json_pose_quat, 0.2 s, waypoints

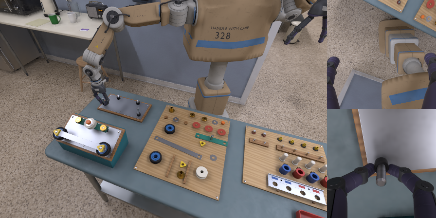R 106 -719 924, -1 0 -100, 57 82 0, 15, tips 0 -16 145, 0 15 146. L 282 200 1341, 0 0 -100, 0 -100 0, 126, tips 0 75 146, 0 -74 147. Base. Camera 915 -449 1653, -70 8 -71, 11 99 0
{"right": {"position": [0.106, -0.719, 0.924], "rotation": [0.002, -0.300, -0.954, 0.001], "gripper": 0.015, "thumb": [0.000, -0.016, 0.145], "index": [0.000, 0.015, 0.146]}, "left": {"position": [0.282, 0.200, 1.341], "rotation": [0.000, -1.000, -0.001, 0.001], "gripper": 0.126, "thumb": [0.000, 0.075, 0.146], "index": [0.000, -0.074, 0.147]}, "base": [0.000, 0.000, 0.000]}

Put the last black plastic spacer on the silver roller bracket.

{"right": {"position": [0.106, -0.719, 0.919], "gripper": 0.001, "thumb": [0.000, -0.011, 0.144], "index": [0.000, 0.007, 0.144]}}
